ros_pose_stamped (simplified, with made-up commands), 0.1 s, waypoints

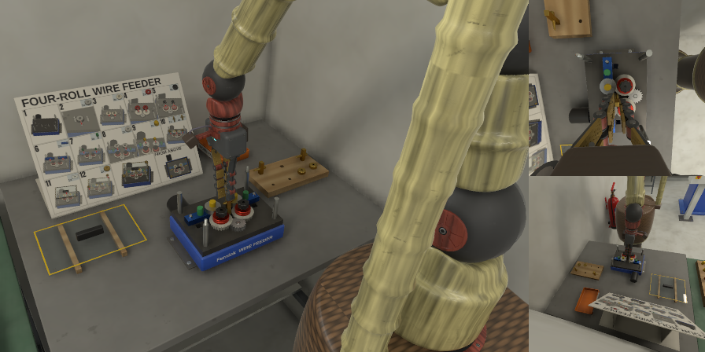R 512 111 137, 2 -7 -100, -99 -12 -1, 9. Base. Camera -198 441 726, 71 -42 -57, -46 -88 8
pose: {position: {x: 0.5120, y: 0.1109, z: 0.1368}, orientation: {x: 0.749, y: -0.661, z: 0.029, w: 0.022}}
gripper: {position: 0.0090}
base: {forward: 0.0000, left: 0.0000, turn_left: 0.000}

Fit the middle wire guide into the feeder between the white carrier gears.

pose: {position: {x: 0.5119, y: 0.1109, z: 0.1365}, orientation: {x: 0.748, y: -0.663, z: 0.023, w: 0.019}}
gripper: {position: 0.0000}
base: {forward: 0.0001, left: -0.0001, turn_left: 0.000}
